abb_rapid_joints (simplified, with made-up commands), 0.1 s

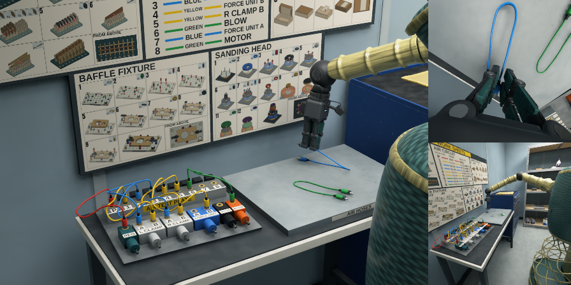R joints 120 49 37 80 -53 -64 -7, 832 -465 101, 0 18 -98, -32 93 17, 12. Torso joints 535. Base. Camera -415 922 931, 72 -57 -41, -63 -78 -2
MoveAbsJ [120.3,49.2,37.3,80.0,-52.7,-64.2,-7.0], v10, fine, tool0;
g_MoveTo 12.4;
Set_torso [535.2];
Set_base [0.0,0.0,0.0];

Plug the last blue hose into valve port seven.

MoveAbsJ [119.9,49.9,38.6,76.3,-47.0,-67.7,-5.4], v150, fine, tool0;
g_MoveTo 0.0;
